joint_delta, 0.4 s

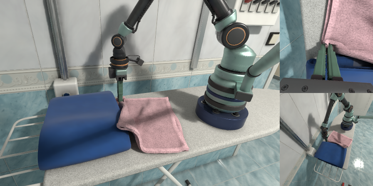R joints -16 36 111 34 -26, 380 106 900, -1 0 -100, -66 75 0, 4. Camera 69 610 1244, 36 -81 -47, -90 -43 5

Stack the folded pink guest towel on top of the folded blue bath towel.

R503470506524497502
